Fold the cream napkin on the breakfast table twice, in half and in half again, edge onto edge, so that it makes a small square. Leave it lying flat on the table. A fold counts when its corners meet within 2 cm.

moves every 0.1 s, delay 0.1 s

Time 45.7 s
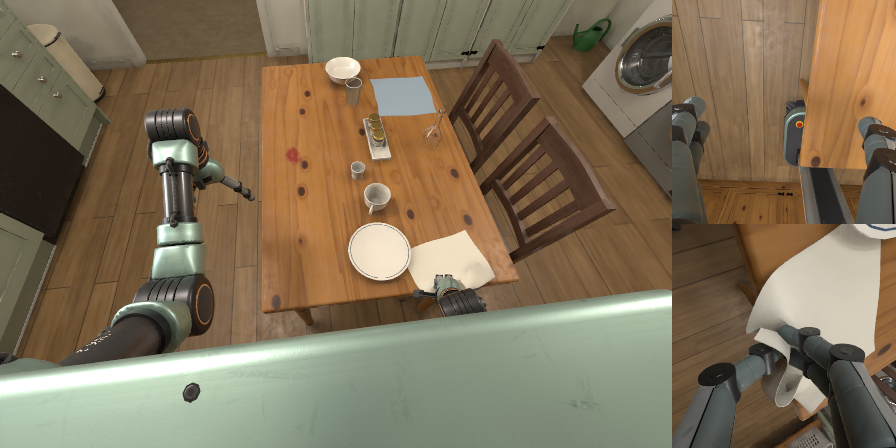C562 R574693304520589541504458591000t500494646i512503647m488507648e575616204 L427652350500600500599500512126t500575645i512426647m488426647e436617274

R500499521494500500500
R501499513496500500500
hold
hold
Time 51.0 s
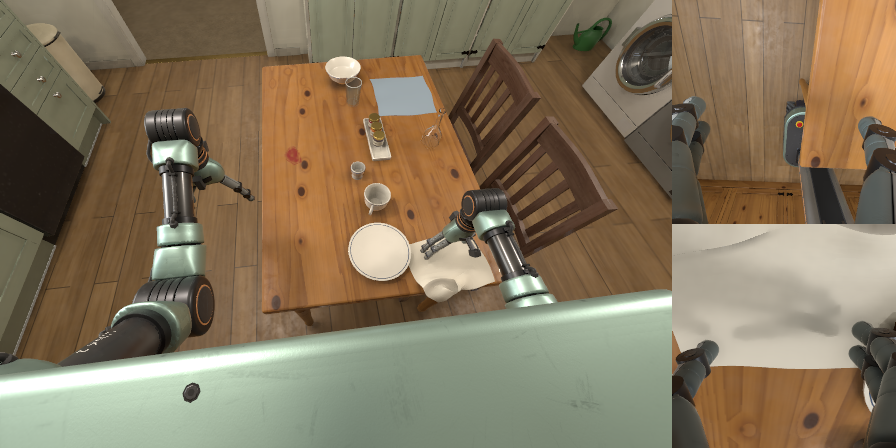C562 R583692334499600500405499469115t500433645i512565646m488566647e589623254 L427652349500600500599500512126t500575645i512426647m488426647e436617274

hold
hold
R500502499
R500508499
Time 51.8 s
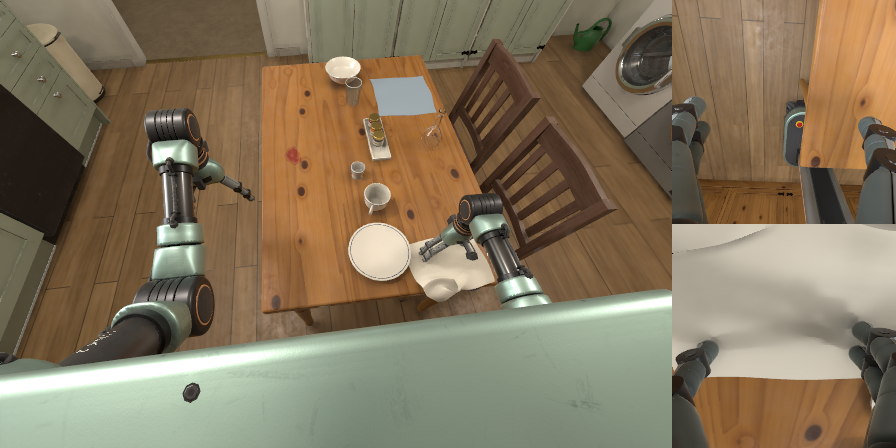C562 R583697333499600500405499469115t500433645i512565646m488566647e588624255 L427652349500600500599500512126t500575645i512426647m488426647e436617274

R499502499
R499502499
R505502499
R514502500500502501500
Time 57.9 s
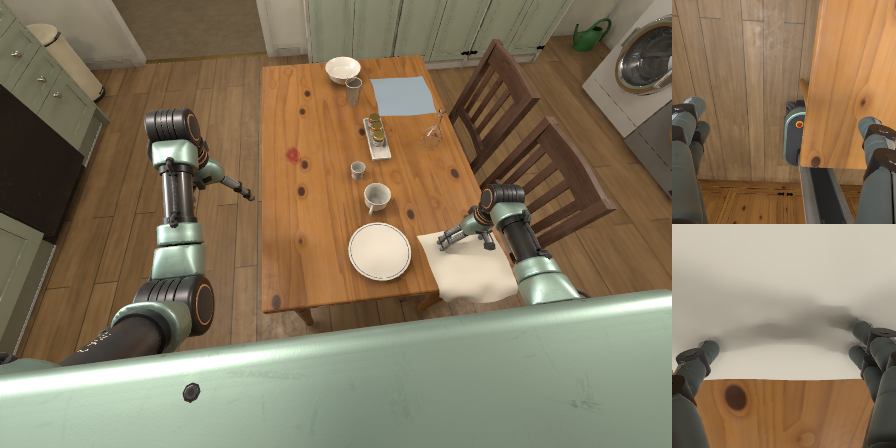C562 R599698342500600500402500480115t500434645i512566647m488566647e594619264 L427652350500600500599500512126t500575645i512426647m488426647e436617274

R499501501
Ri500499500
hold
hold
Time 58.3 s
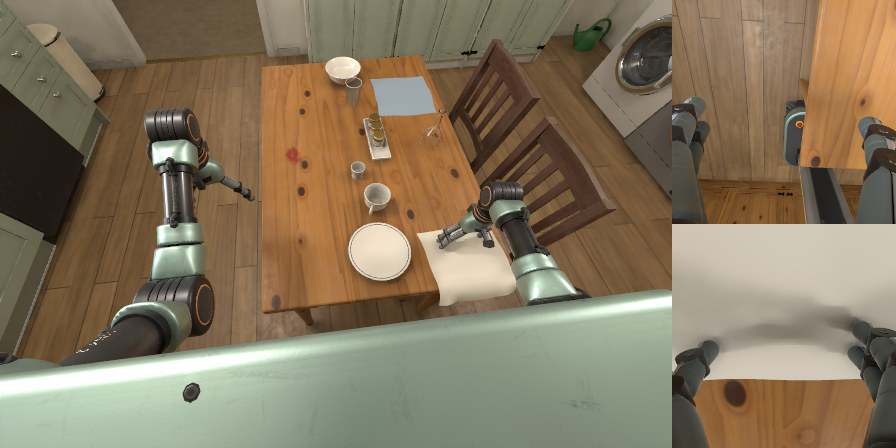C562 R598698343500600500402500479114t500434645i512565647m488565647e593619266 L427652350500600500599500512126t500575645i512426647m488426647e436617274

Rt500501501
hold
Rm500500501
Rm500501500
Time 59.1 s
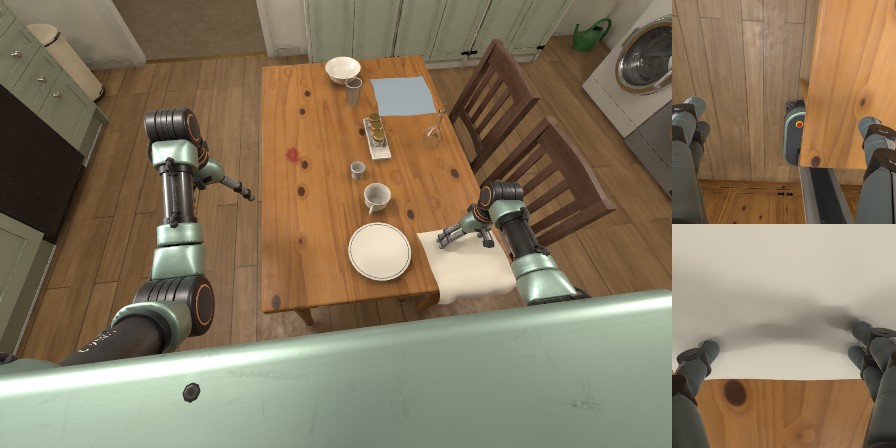C562 R599698343500600500402500480114t500434646i512565647m488565647e593619266 L427652350500600500599500512126t500575645i512426647m488426647e436617274

hold
hold
Rt500500499
hold
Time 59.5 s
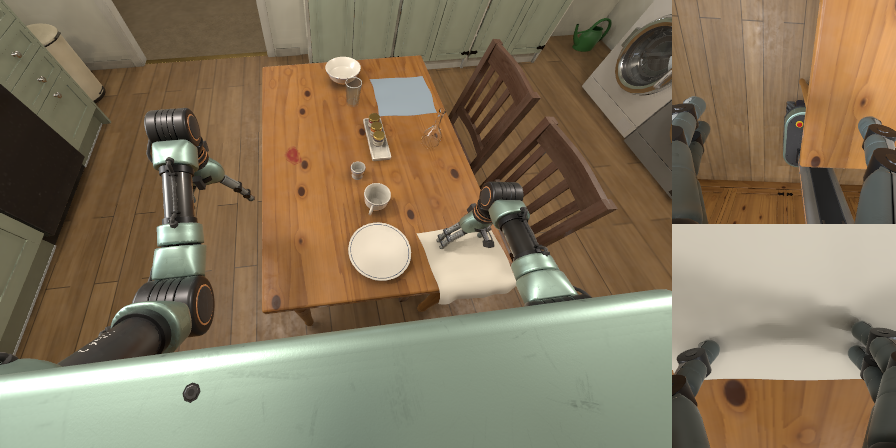C562 R598698343500600500402500480114t500434646i512565647m488565647e593619266 L427652350500600500599500512126t500575645i512426647m488426647e436617274

hold
R499501500500501501500t500500501i500501500
R497501503500504501500t500500501
R496502505500506500500
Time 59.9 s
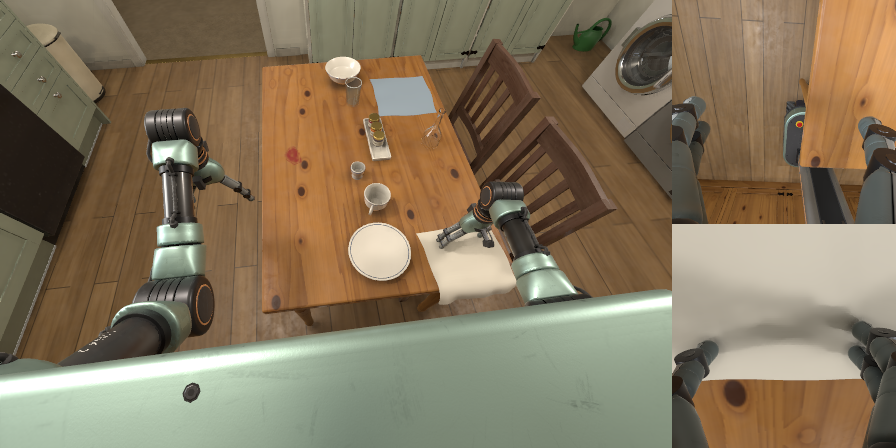C562 R598698343499600500402499481115t500433645i512565647m488565647e593619266 L427652350500600500599500512126t500575645i512426647m488426647e436617274

hold
Rt500502501
hold
Rt500503501i500499500
hold
R499498499t500504500m500499500
R499488498t500505501i500496501m500497501
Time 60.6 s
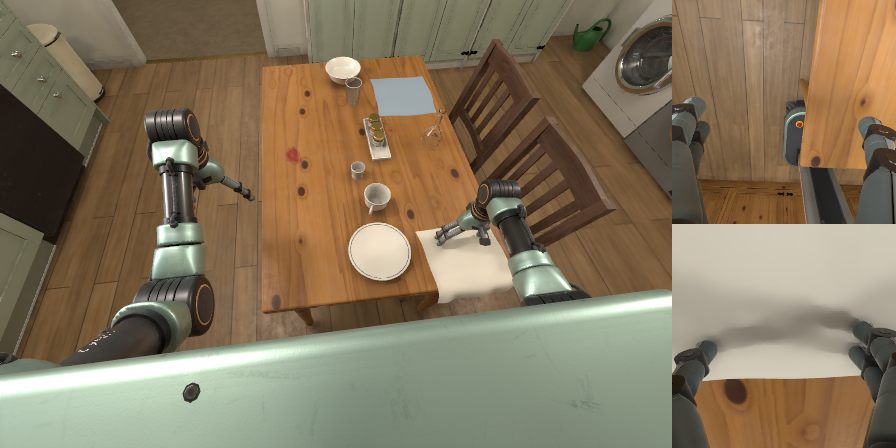C562 R598698345500600500401500485116t500432645i512566646m488566647e592619268 L427652350500600500599500512126t500575645i512426647m488426647e436617274

R500480493503500500500t500508502i500494502m500494502
R497482481510498497500t500509502i500492502m500492502
R493488468515498496500t500501499i500497499m500497499
R490492460517502497500t500499499
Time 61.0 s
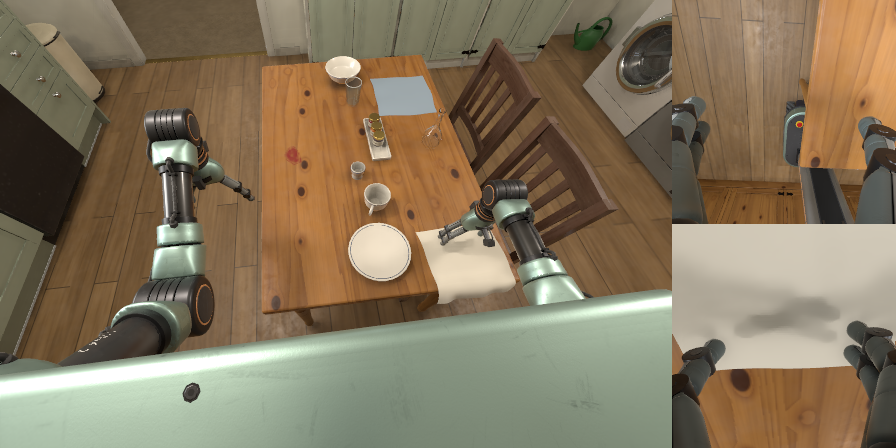C562 R597692341501600506401502484103t500440647i512560648m488560648e596619258 L427652349500600500599500512126t500575645i512426647m488426647e436617273

R489493458516506499500t500499499i500499499m500499499
R489494461514510501500t500502499i500496499m500497499
R491495465512513503500t500504499i500495500m500496500
R493496469511515505500t500504500i500495500m500495500
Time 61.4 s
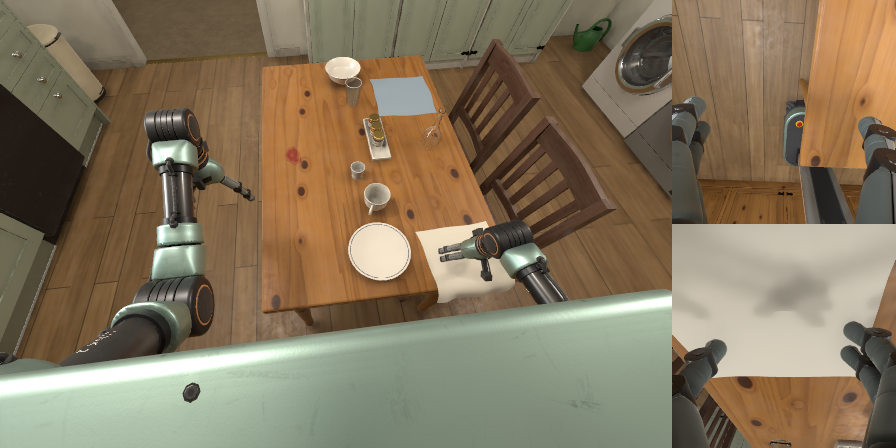C562 R593689326506596529401508493100t500441646i512557647m488558647e605614234 L427652350500600500599500512126t500575645i512426647m488426647e436617274

R493497472509515506500t500503500i500496500m500495500
R494498474508515507500t500503500
R494499476507516508500i500496500m500496500
R495500478506515508500t500503500
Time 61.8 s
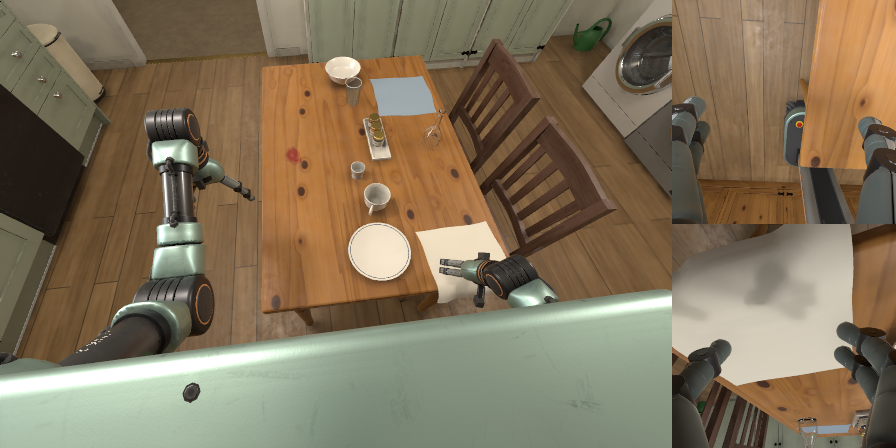C562 R590688314506591540401499516090t500445646i512552646m488552647e609606219 L427652350500600500599500512126t500575645i512426647m488426647e436617274

R494501478506515508500t500503500i500497500m500497500
R495502478505516509500t500504500i500498500
R495502478505516509500t500504500i500497500m500497500
R495502479505516509500t500504500
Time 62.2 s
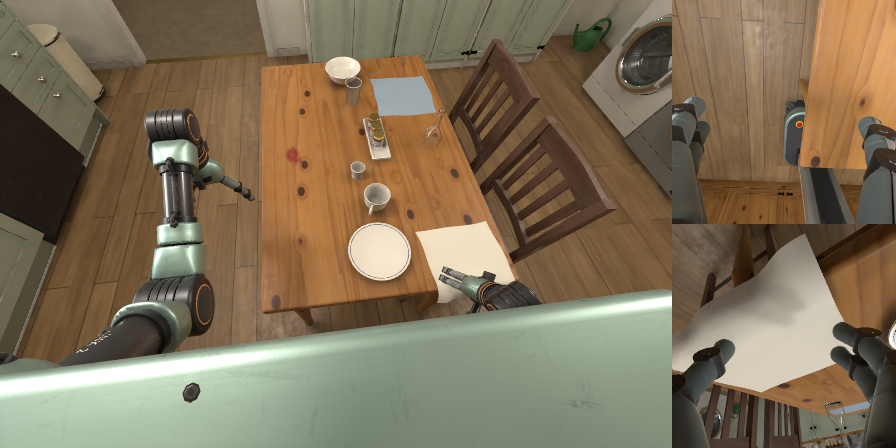C562 R588689305505588547408485537083t500449646i512549646m488549646e608602210 L427652350500600500599500512126t500575645i512426647m488426647e436617274

R495503480505516509500t500501500i500497500m500497500
R495503481505516508500t500499500i500499500m500499500
R496503483505515507500t500503500i500497500m500497500
R496502485506515508500t500503500i500497500m500497500
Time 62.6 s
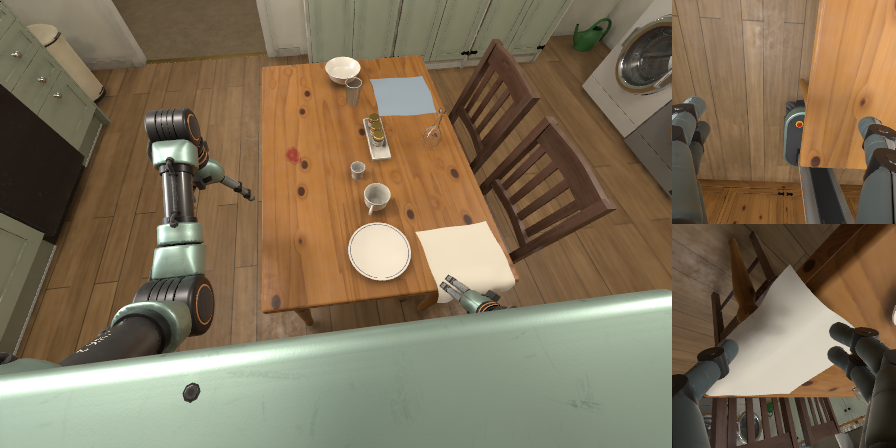C562 R586690297505585552422471556078t500451646i512546646m488547646e604599202 L427652350500600500599500512126t500575645i512426647m488426647e436617274

R496503485507516508500t500501500i500499500m500499500
R496504486507516507500t500501500i500499500m500499500
R497504488507516507500t500504500i500496500m500496500
R497503489507516507500i500498500m500498500
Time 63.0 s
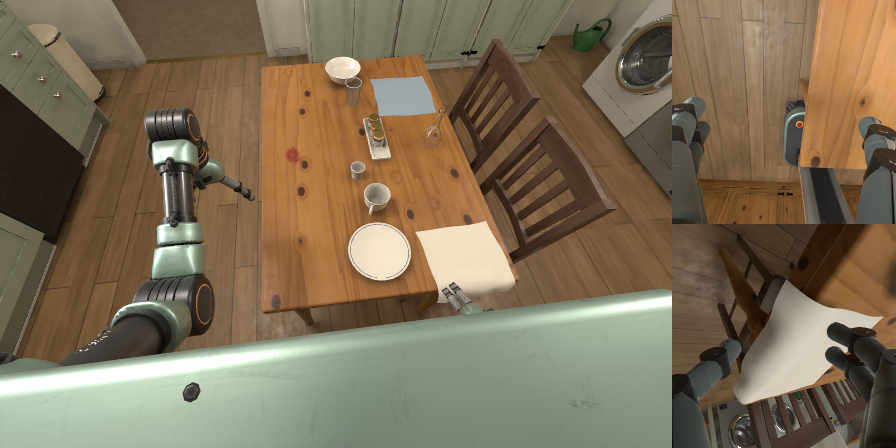C562 R584692291509581558441457568074t500453646i512544646m488545646e597598195 L427652350500600500599500512126t500575645i512426647m488426647e436617274

R498504489507515506500i500497500m500497500
R498504490508515506500t500501500i500499500m500499500
R497504492509515507500
R497504495509515507500
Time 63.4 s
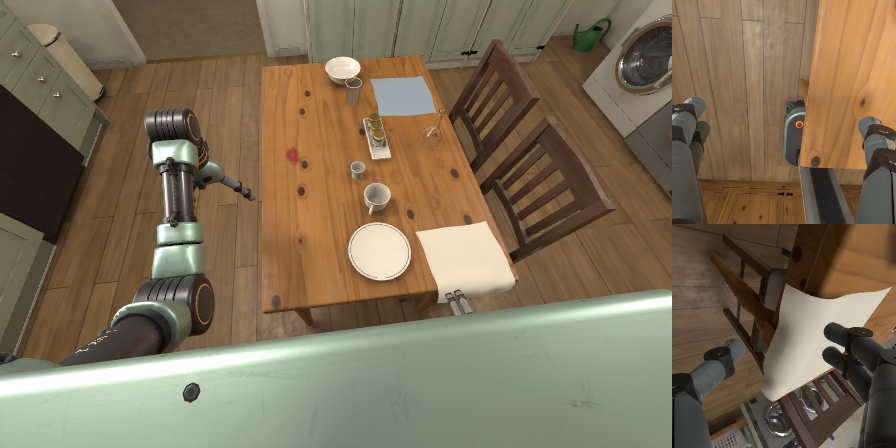C562 R584693287515576564462445574068t500457646i512542646m488542646e588599190 L427652350500600500599500512126t500575645i512426647m488426647e436617275

R499504498509516506500
R499505499509515506500
R500506499510514506500
R500507500512512506500
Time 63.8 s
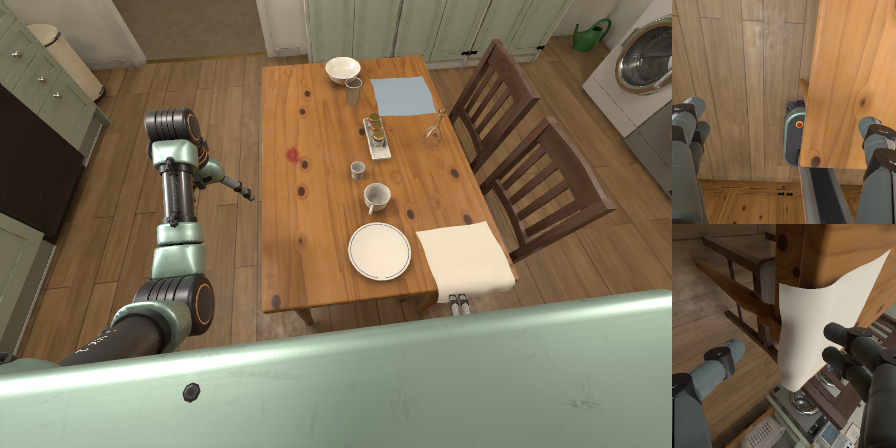C562 R583695286523569569484433572068t500457646i512542646m488542646e579601188 L427652350500600500599500512126t500575645i512426647m488426647e436617275

R500507502513509506500
R500508503513505507500
R501509504512501508500
R501511509511497509500
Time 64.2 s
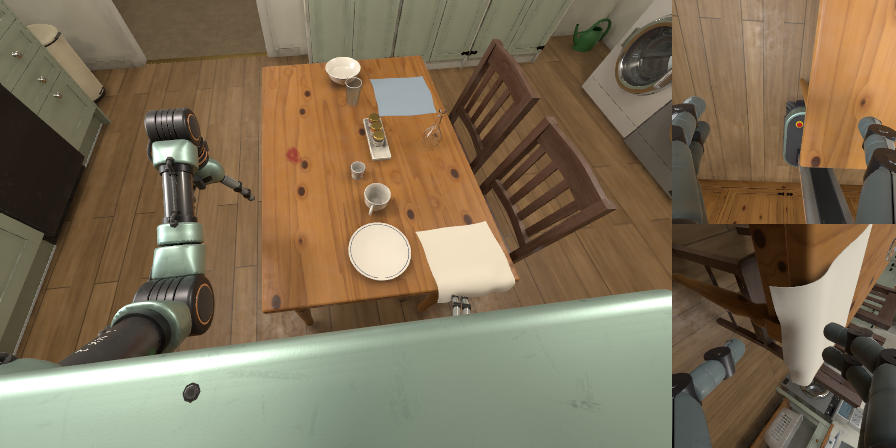C562 R583698287527558577500420561068t500457646i512542646m488542646e574605190 L427652350500600500599500512126t500575645i512426647m488426647e436617275

R501514515510495510500
R501514520509495509500
R501508522505497506500
R500502522
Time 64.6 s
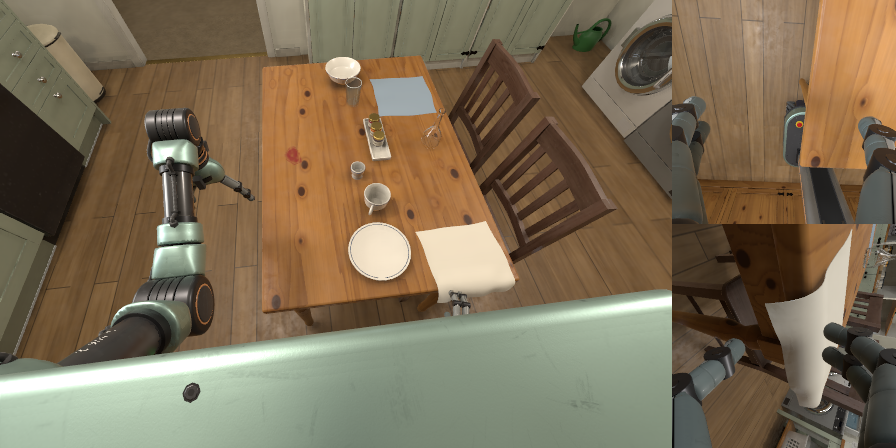C562 R583704294516549586508413548068t500457646i512542646m488542646e577611198 L427652350500600500599500512126t500575645i512426647m488426647e436617275

R499500522
R500498519t500505500i500495500m500495500
R500492511
R500486503t500510500i500490500m500490500
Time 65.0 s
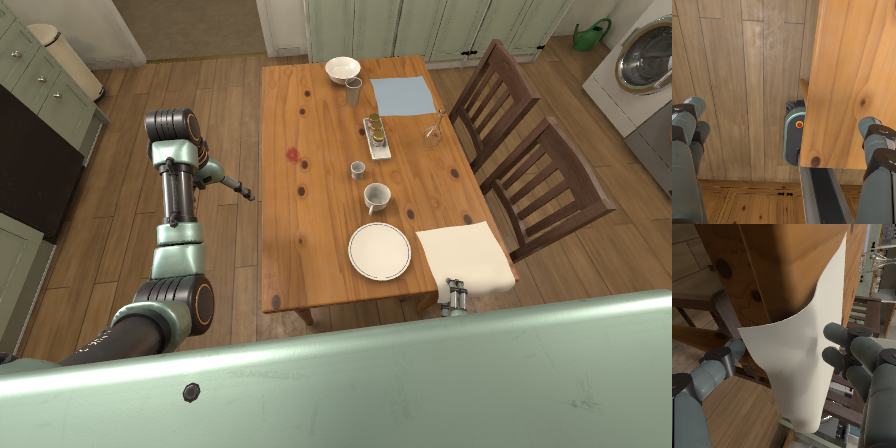C562 R583705303514548586509412547066t500458646i512541646m488541647e578614203 L427652350500600500599500512126t500575645i512426647m488426647e436617274

R500484496t500508500
R500485493t500504500i500497500m500497500
R499491490t500504500i500497500m500496500
R499497490t500511500i500489500m500489500
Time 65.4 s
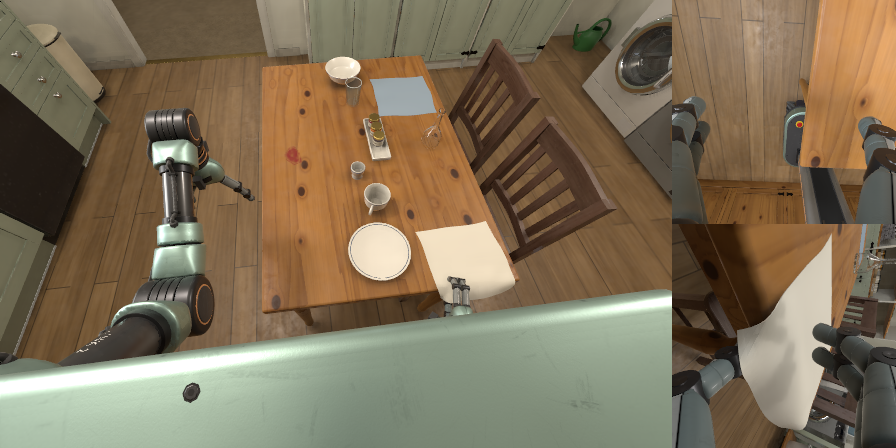C562 R583699303514548586509412548048t500467646i512532646m488532647e580611200 L427652350500600500599500512126t500575645i512426647m488426647e436617274

Rt500512500i500488500m500488500
Rt500512500i500488500m500488500
R500499499t500503499i500498499m500498499
Rt500501500i500499500m500499500
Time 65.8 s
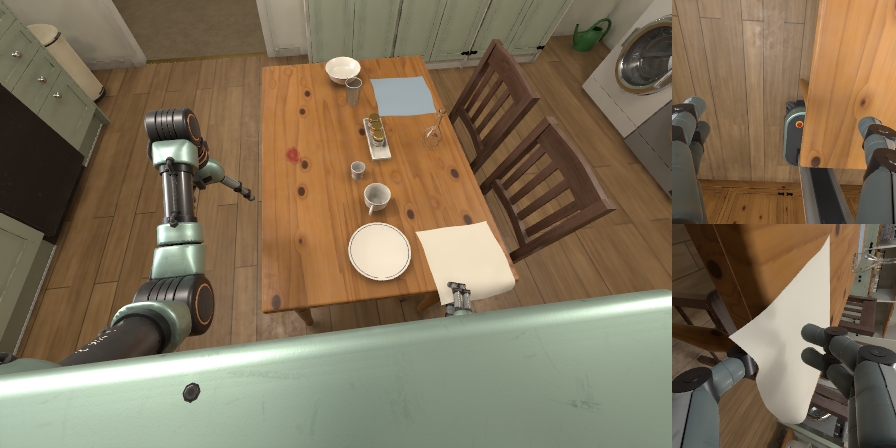C562 R583698300514548586509412547025t500478646i512521647m488521647e580610198 L427652350500600500599500512126t500575645i512426647m488426647e436617275

Rt500502500i500499500m500499500
Rt500506499i500496500m500496500
Rt500508497i500494498m500493498
Rt500499500i500501500m500501500
